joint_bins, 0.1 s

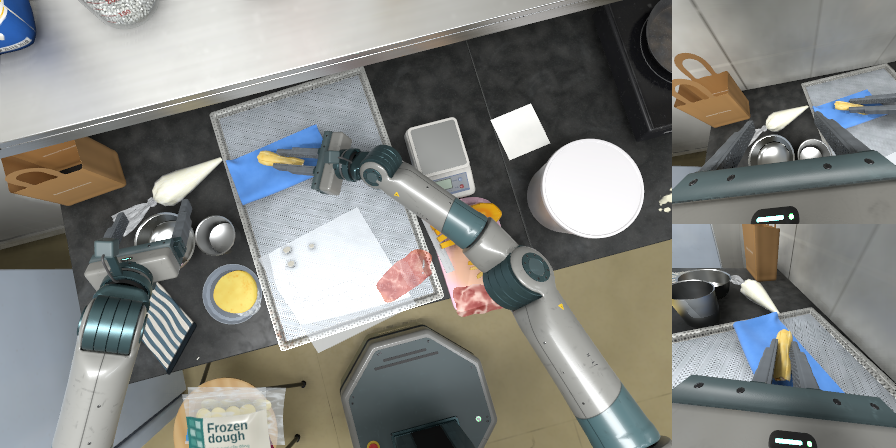R joints 72 -5 -65 39 -89 38 -39, 863 222 45, 40 77 -50, 89 -47 0, 23. L joints 103 64 -92 94 74 -60 -148, 770 464 222, 70 -3 -72, -5 -100 0, 110. Torso joints 656. Camera 588 154 965, 10 -2 -99, -25 -97 -1

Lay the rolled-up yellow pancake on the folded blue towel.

128 127 128 126 129 128 126 45 128 128 128 128 128 128 128 220 128
